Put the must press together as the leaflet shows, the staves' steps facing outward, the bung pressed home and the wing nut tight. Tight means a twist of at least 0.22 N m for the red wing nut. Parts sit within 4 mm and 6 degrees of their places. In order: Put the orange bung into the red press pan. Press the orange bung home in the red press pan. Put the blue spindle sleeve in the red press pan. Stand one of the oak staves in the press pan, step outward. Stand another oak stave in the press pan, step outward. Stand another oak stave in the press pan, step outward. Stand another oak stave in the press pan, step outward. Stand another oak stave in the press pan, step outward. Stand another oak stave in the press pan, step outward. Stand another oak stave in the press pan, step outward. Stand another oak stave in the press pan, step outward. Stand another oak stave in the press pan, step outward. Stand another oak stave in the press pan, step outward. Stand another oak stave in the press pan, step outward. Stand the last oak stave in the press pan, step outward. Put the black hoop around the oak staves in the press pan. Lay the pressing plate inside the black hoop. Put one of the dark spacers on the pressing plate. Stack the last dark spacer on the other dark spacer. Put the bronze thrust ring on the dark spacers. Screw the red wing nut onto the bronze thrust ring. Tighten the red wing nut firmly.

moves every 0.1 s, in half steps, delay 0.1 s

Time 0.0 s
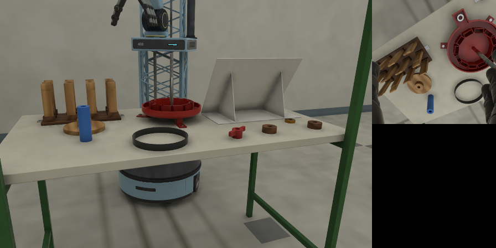C516 R442476581500600500597500478152t500408676i530590678m500590678r470590678e438349681

hold
Ri500503499r500503499
Ri500513494r500513494
Ri500520490r500520490
Ri500528482r500528482
Ri500522485r500522485
Ri500515489r500515489
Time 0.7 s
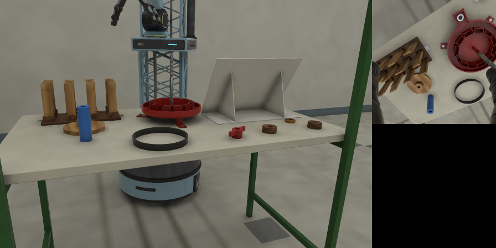C516 R442476580500600500598500478152t500407676i530614666m500590678r470614666e438349681

Ri500507494r500507494
hold
hold
R512510511500496500500t500504500m500497500
R532528529500492500500t500507500m500493500
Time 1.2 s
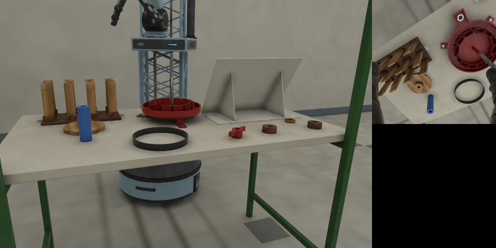C516 R442476581500600499598500478152t500407676i530620661m500590678r470620661e438349681

R558550550500486500500t500510500m500490500
R575566565499482498500t500511500m500490500
R587574574499480498500t500510499m500490499
R589576577501478497500t500508499m500490499
R590578579501478497500t500506499m500489499
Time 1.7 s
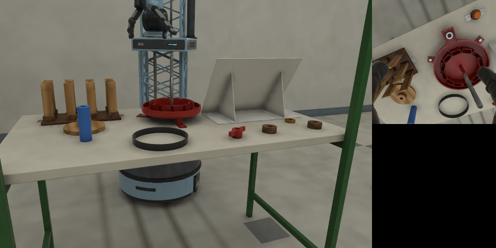C516 R458491595500600499600500492129t500422676i530620661m500575678r470620661e442348683

R589580577501478497500t500506500m500489500
R589578577501478497500t500507500m500489500
R589576577502478499500t500508500m500489500
R589578577502478499500t500508500m500489500
R592578578501478497500t500509500m500489500
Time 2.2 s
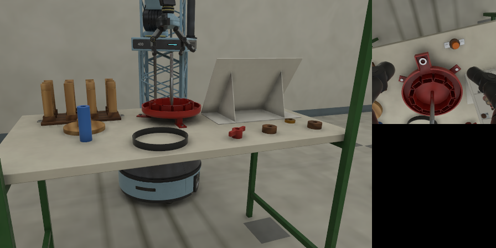C516 R481511614501600500599499511104t500431676i530620661m500558678r470620661e448350678

R587574574501478497500t500509500m500488500
R579568570501480497500t500509500m500488500
R577568566501480497500t500509500m500488500e552528452
R581572569501480497500t500509500m500488500e553536442
R585576575501478497500t500509500m500490500e563546436
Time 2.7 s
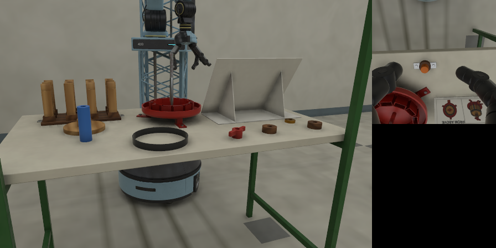C516 R502530632502600501596498529075t500443676i530620661m500541678r470620661e460356667

R589576577501478497500t500509500m500495500e577552438
R590576579501478497500t500510500m500496500e593556449
R588576576501478497500t500512500e604558458
R581570569501480497500t500512500e607556473
R564556555499484498500t500501500m500498500e596544492
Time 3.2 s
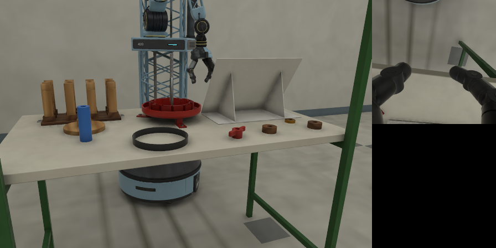C516 R524549651503600502588497546053t500456676i530620661m500533678r470620661e481369653

R543536538499490498500t500509498i500503498m500485496r500503498e574528510
R520516518t500502500i500505496m500500501r500505496e541510513
R505504504t500505500m500503501
hold
Rt500502500
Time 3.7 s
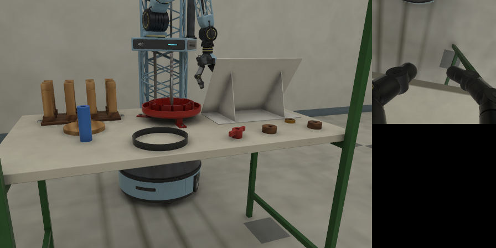C516 R531556658503600502586496552044t500463676i530623658m500530678r470623658e497376653

hold
Rt500501500i500502498r500502498 B505500496
B518500487
B534499475
B548498464
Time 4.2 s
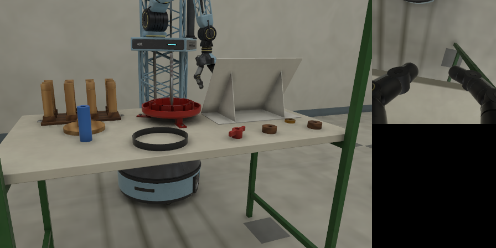C516 R529556653503600501587496550044t500465676i530623659m500532678r470623659e496376650

R495500496 B556498458
R497500499 B559498458
B556498460
B548498465
B535499475
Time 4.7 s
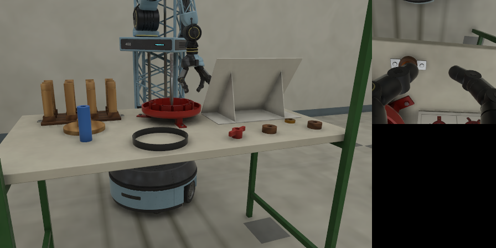C516 R507556616504600502593496537044t500465676i530623659m500532678r470623659e475376619

B518500487
R503498505
hold
hold
hold
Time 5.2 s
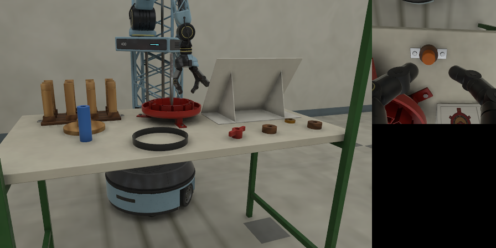C516 R502556609504600501594496534044t500465676i530623659m500532678r470623659e467376610

R496520498
R495540496
R495550496
R496544498
R494536499t500503500i500502498m500497500r500502498
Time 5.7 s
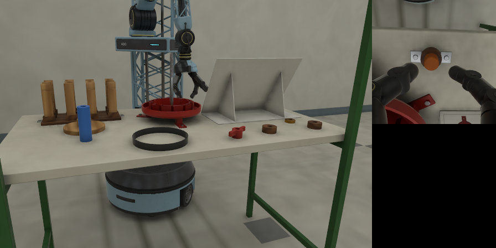C516 R501564608504600502594496534044t500465676i530623659m500532678r470623659e476380610

R496534498t500505500m500495500
R501526497t500508500m500492500
R499514498t500509500m500490500
R499502498m500495500
Rm500495500
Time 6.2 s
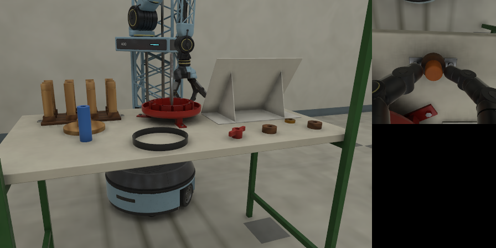C516 R500570607504600502594496534027t500473676i530622659m500523678r470622659e495386615

Rt500505500m500496500
Rt500505498i500501499m500490497r500501499
Rt500512496i500498502m500480492r500498502
Rt500517493i500494505m500473487r500494505
Rt500516494i500492506m500475489r500492506
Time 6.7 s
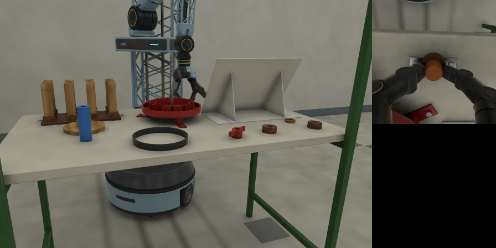C516 R500570607504600501594496534020t500476676i530620661m500520678r470620661e496386616

R500498500t500517494i500492506m500474489r500492506
R500496500t500518493i500494504m500473488r500494504
R500494500i500498501m500472488r500498501
R498490501
R494482499
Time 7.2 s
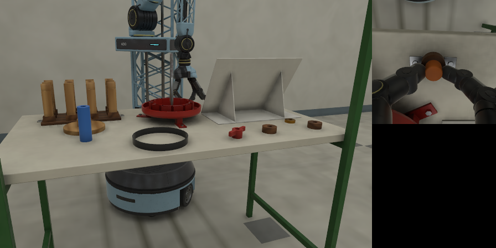C516 R500569607504600501594496534019t500477675i530605672m500520677r470605672e494385616

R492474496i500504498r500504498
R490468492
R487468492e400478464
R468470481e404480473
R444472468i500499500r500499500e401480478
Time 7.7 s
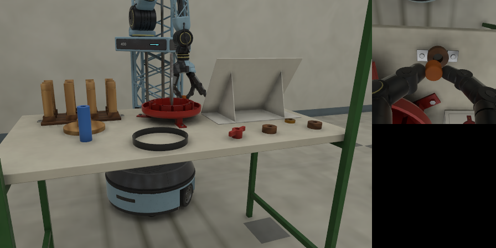C516 R498562606504600501594496534019t500477675i530608671m500520677r470608671e477380610

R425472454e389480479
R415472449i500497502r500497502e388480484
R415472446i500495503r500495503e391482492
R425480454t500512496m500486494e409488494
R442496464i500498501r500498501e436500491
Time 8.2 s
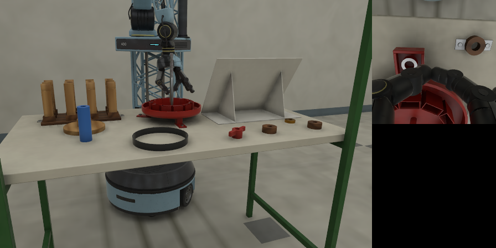C516 R479555594504600501594496534000t500486672i530604673m500504672r470604673e451375606

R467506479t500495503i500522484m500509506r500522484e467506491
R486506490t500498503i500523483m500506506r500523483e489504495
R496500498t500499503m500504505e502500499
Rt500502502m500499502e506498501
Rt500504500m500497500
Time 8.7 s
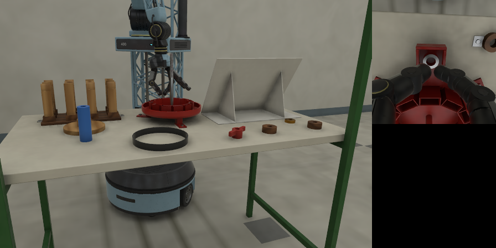C516 R473555590504600501594496534002t500484676i530621660m500510678r470621660e442375604

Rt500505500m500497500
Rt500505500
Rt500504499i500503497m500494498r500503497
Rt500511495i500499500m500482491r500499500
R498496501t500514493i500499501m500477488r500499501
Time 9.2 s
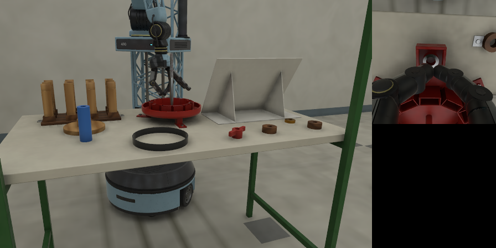C516 R473555590504600501594496534000t500488676i530621660m500508679r470621660e443375605

R498474501t500502497i500502499m500491494r500502499
R499444503t500476501i500505496m500522501r500505496
R497410509t500463502i500505496m500540502r500505496
R494388519498500501500t500458501i500504496m500548501r500504496
R491380526499500503500t500469499i500503497r500503497
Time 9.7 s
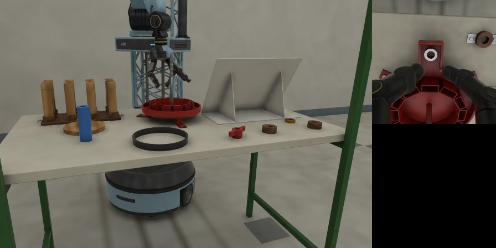C516 R472543591503600501594497534041t500467677i530622659m500531680r470622659e434369612

R490384531501500504500i500503497r500503497
R491406526501500504500i500505496r500505496
R492432520
R496464512i500503497r500503497
hold
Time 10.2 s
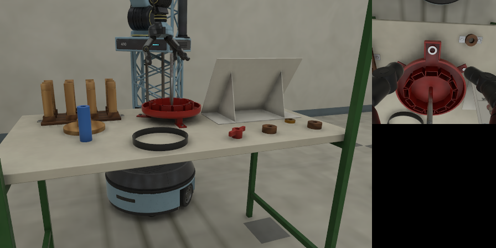C516 R470519597500600499594500534089t500443676i530625657m500556678r470625657e424353638

hold
hold
hold
R520492523507488500500t500497500m500502500
R543484548514476500500t500493500m500506500
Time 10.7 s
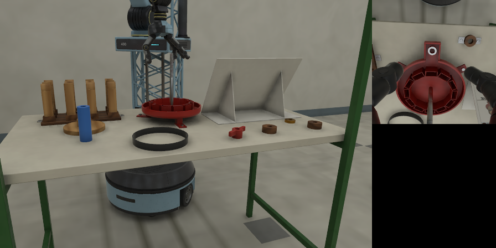C516 R470518598500600500594500534090t500443676i530625657m500556678r470625657e424352640

R569476576522464500500t500490500m500509500
R582474592526456499500t500488500m500511500
R589472599530452501500t500488500m500512500
R590472601532452505500t500488500m500512500
R590472601532454507500t500488500m500512500
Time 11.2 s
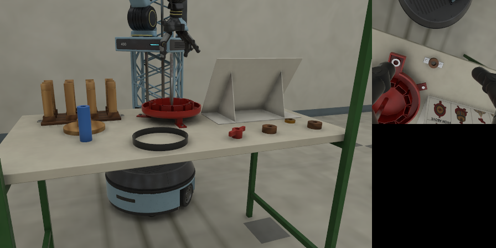C516 R488512619495598519577491563117t500429676i530625656m500569678r470625656e424353637

R589472599530456509500t500488500m500511500
R583474594527460511500t500487500m500511500
R580476589524462510500t500490501m500511500
R570480578520468511500t500491500m500508500
R557482565517474510500
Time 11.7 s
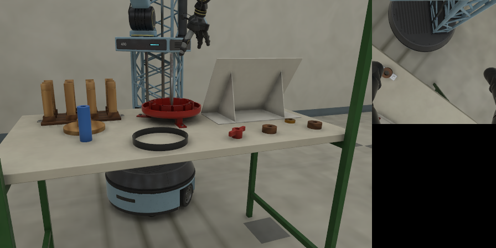C516 R509505643477591535551481584152t500412676i530625656m500588678r470625656e438362620

R538488545513482508500
hold
R503500505t500499500
hold
hold
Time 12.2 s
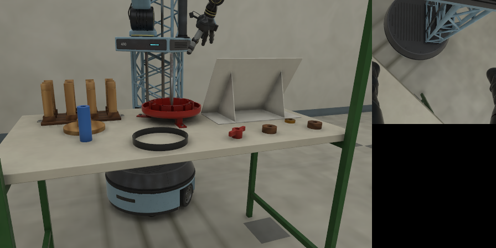C516 R515503650469587538543477587152t500407676i530625656m500591678r470625656e449368614

hold
Re493506490
Re486518476
Re484526465
Re481530462
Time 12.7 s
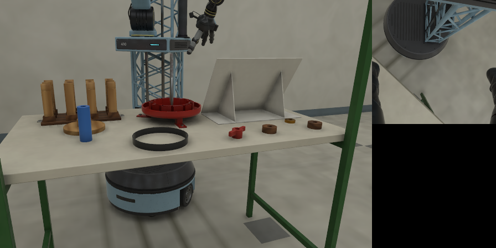C516 R515504650469587538543477587152t500407676i530625656m500591678r470625656e447370612

Re481530462
Re482532464
Re482534464
Re484536462
Re484538462
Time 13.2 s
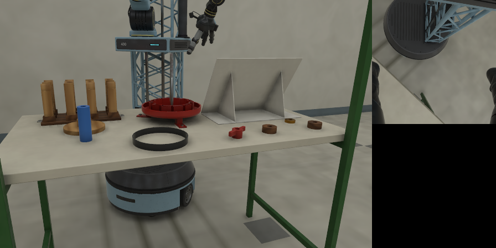C516 R515504650469587538543477587152t500407676i530625656m500591678r470625656e443377602

Re484540462
Re484542462
R500498500e485542464
Re487542463
Re488544465
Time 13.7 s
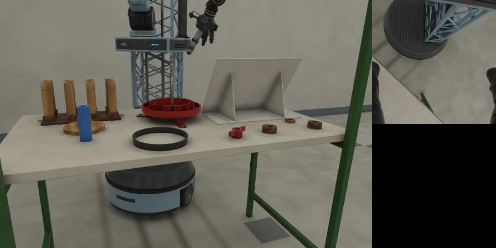C516 R515503650469587538543477587152t500407676i530625656m500591678r470625656e439387593

Re488546465
Re487548467
Re489550466
Re490552468
Re490552468
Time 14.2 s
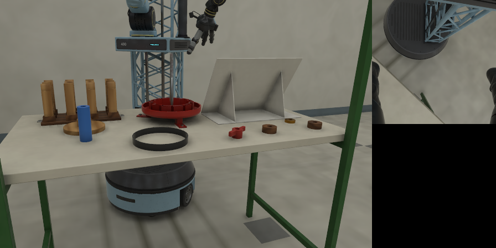C516 R515503650469587538543477587152t500407676i530625656m500591678r470625656e436399585

R500502500499500498500e493552471
R512520507493512493500e492532481
R525548515488526486500e496504498
R537576523480540477500e503474515
R544592526472548473500e523448530
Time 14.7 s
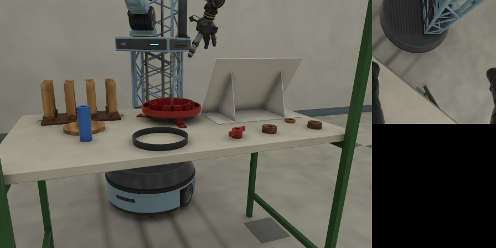C516 R518510652478591536552479583152t500407676i530625656m500591678r470625656e434408579

R540588523472546473500e541432542
R532572519475540478500e554424551
R525560515478536481500e567424559
R519556514478534486500e582426567
R516550513479530487500e588434569
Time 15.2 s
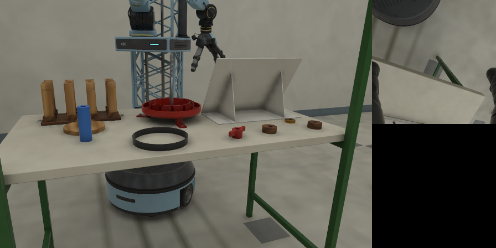C516 R528530656505598518576485564152t500407676i530625656m500590678r470625656e447393589

R511544509482526491500e588448566
R508540509483524492500e589464556
R508540509481524494500e594478552
R508542509479526495500e598496545
R507546507478528496500e597522526
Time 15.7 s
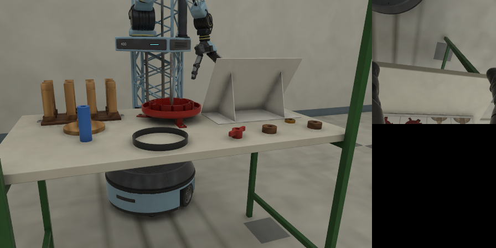C516 R531541658513599500588488547152t500407676i530625656m500590678r470625656e469383603

R508550504478530496500e599550507
R508552504476530497500e602566501
R506554505474534498500
R501562504470540499500
R499568503467544501500
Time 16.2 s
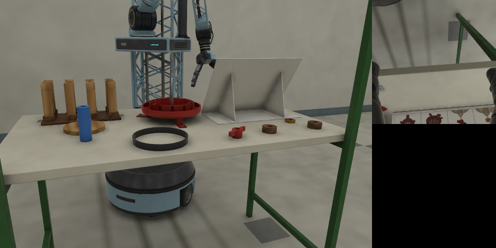C516 R533554659512597478597493522152t500407676i530625656m500590678r470625656e494395606

R494574499463548506500
R488580496462552511500
R483576492465550512500
R483562492471542510500
R484540494478528507500
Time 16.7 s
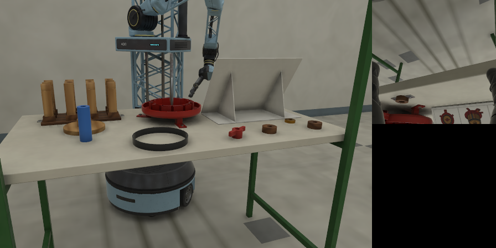C516 R530572657492586450598499481152t500407676i530625656m500590678r470625656e525422616

R491518497489514505500
hold
hold
hold
R509488506512484497500
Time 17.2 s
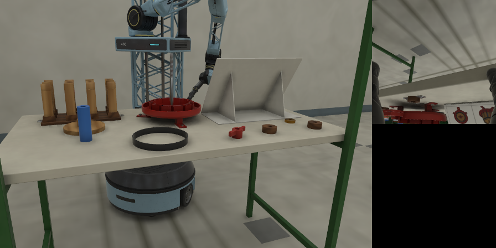C516 R529576656484583446596500472152t500407676i530625656m500590678r470625656e532429620

R520474511524468493500e453452467
R528458512535452491500e421428445
R533452516542444494500e399420433
R537450516545442496500e387418437
R536452514545446498500e387424444
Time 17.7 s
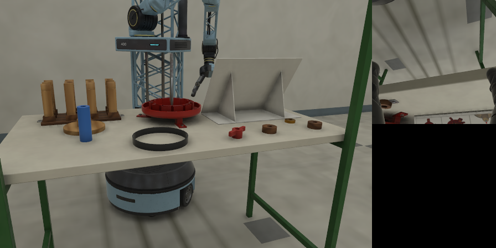C516 R535568660503594466600499506152t500407676i530625656m500590678r470625656e519417612

R532462512539454500500e406440458
R526470509531464503500e429458471
R517480508518478502500
R508490502510490500500
R503498501
